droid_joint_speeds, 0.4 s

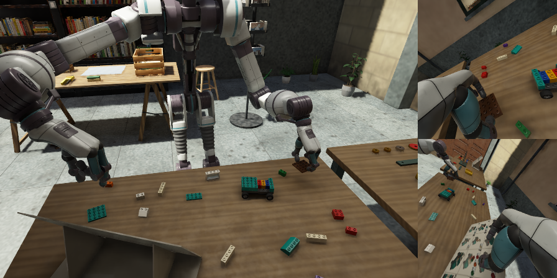R joints 73 55 -61 70 103 -70 -52, 766 -427 319, 0 0 -100, 52 86 0, 26, tips 22 26 153, 22 90 155, 9 54 92. L joints 11 23 0 108 16 -74 14, 610 346 83, 0 -1 -100, -99 -11 0, 33, tips 24 -22 140, 24 -94 141, 9 -56 79. Torso joints 568. Base. Camera 1313 -267 723, -83 23 -52, 27 96 -1

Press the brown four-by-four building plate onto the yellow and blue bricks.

[0.00, 0.00, 0.00, 0.00, 0.00, 0.00, 0.00, 0.79, 0.000, 0.000, 0.000, 0.000, 0.000, 0.000, 0.000, 0.000, 0.000, 0.12, -0.03, -0.19, 0.06, 0.22, -0.06, -0.18, 0.85, 0.000, 0.000, 0.000, 0.000, 0.000, 0.000, 0.000, 0.000, 0.000, 0.000, 0.000, 0.000, 0.000]
